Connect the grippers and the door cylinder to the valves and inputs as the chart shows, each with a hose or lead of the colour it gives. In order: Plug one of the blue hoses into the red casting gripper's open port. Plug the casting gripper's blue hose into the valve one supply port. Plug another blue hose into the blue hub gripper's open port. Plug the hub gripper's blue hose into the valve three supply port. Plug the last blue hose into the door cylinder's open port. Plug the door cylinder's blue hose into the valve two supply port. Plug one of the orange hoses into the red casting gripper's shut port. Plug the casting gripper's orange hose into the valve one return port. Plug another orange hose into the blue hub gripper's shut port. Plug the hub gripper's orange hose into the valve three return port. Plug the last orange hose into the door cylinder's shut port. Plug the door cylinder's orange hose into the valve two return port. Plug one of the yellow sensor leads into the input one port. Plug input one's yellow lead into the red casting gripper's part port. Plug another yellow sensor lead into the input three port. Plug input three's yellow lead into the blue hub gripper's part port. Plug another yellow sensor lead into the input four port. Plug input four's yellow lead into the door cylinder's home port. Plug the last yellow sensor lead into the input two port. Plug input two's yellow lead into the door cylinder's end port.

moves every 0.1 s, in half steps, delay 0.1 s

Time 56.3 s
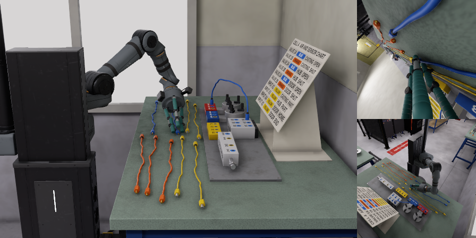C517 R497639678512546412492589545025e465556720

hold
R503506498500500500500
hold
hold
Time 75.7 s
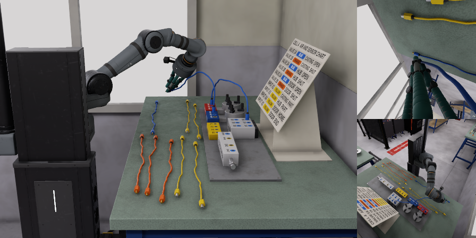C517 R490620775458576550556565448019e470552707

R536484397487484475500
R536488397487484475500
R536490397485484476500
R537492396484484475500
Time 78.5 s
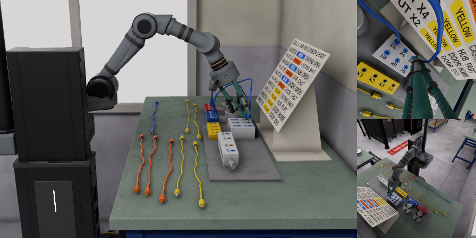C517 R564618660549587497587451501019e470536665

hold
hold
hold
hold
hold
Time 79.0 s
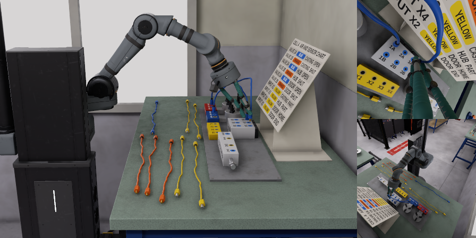C517 R564618660550586498586450501019e471536665

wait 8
R502508499501500502500
R502518499
R503520500
R501516502
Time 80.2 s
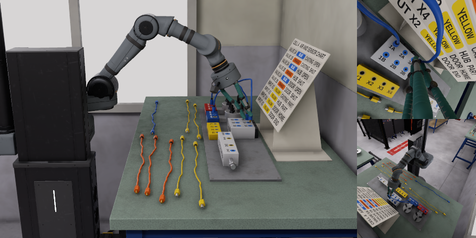C517 R564621660550587498587450500019e472537665

R498514501
R499512498
R499508498
hold
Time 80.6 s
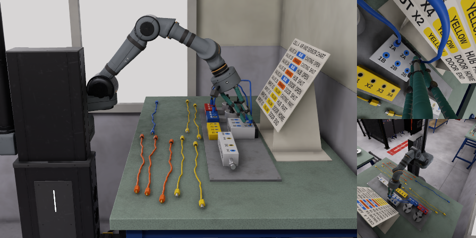C517 R564623660550586498586450500019e472537665

R500508500
hold
R499508498
hold
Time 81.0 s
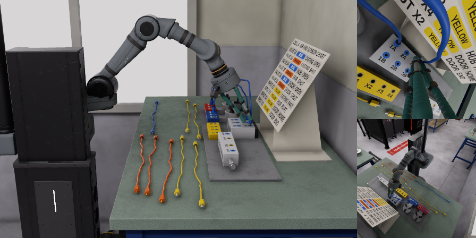C517 R564624660550586498586450501019e472537665

hold
hold
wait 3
R497518500
R494528499
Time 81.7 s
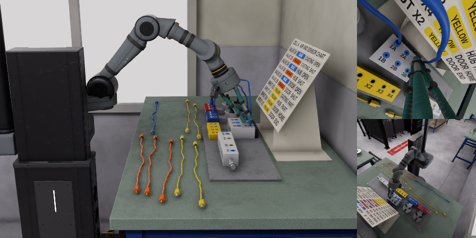C517 R564624660551586498586449501019e472537665

R494530499
R496532498
R497532500
R497526500
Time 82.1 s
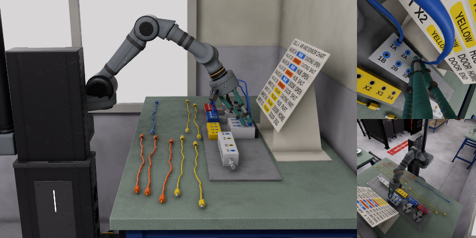C517 R564626660552585498585448501019e472538665

hold
R496524501
R497514500
R497504500
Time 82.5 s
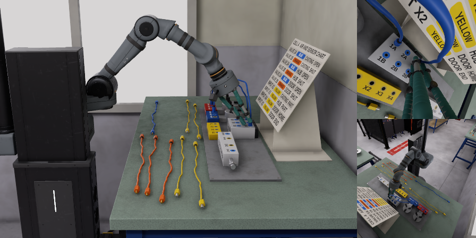C517 R564626660552585498585448501019e472538665

R497500500
R497496500
hold
hold
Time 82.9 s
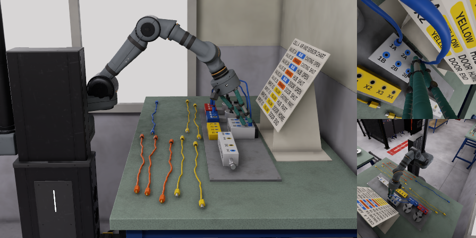C517 R564626660550587498587450500019e473538665

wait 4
R497498500
R497500500500500500510
R497502500
hold
hold
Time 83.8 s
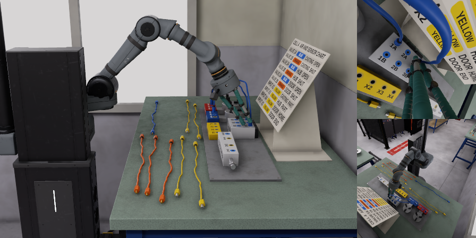C517 R564626660550586498587450500027e473538665

hold
hold
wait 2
R480490500
R456480500
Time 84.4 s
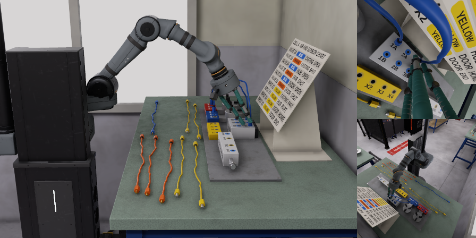C517 R564626660550587498587450500028e473538665

R433468500496496505500
R423466500491490512500
R430472499483486517500
R442480498479482523523
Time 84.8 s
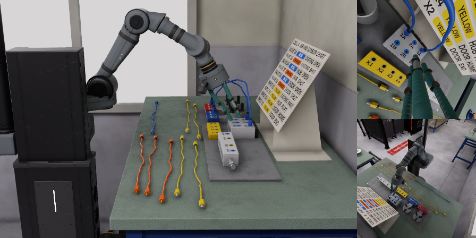C517 R549619660546589497589454507029e460529667

R450482500478480524500
R452484498478480524500
R450484500478480524500
R450484502479480523500
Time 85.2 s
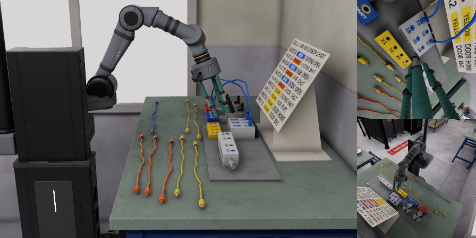C517 R539615660534594489592470525044e457528669

R450486502479480523500
R451488504478480524500
R452490508478480524500
R450492510478480524500
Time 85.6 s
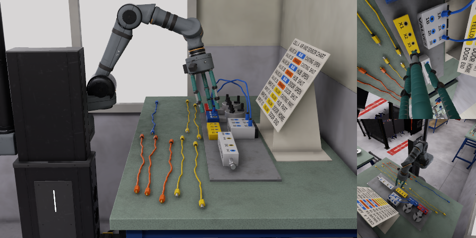C517 R526612660519595477589493544052e455527673

R449494512478480524500
R451494514478480524500
R452496516478480524500
R451498518478480524500
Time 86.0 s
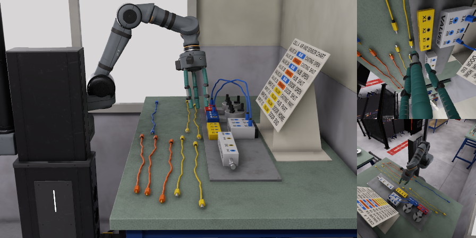C517 R515610663508593463581516557052e453528679

R451498521477480522500
R452498523478480521500
R454500522479480523500
R455502523479480523500
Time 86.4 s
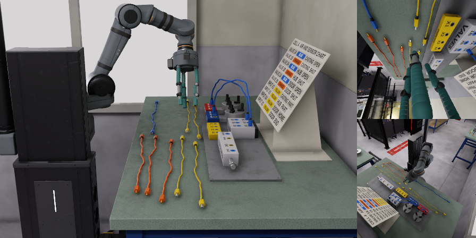C517 R504610668500586449566538564052e452528686

R455506526478482524500
R453508527478482524500
R455512526479480523500
R457516522479480523500
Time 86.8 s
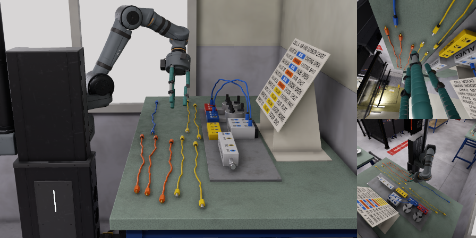C517 R494611673494576435548559565052e451531696

R457520522478480521500
R459526522478480521500
R462530523479480523500
R465534520481480521500
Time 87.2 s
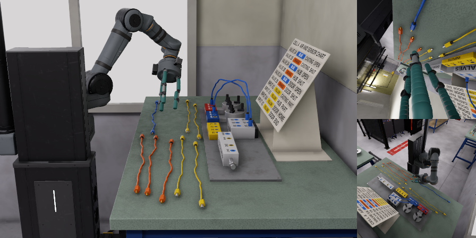C517 R486615677494565424529574561052e451534704

R467538519481480521500
R469542518481482521500
R470550517483484517500
R472556516489488513500
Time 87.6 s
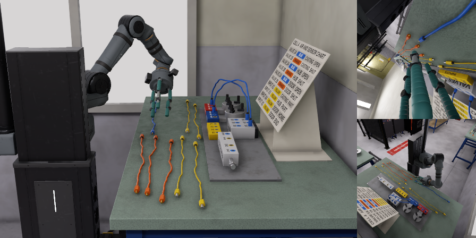C517 R479623681497551414507586551052e452542716

R477548512496494508500
R484536509
R494520505
hold
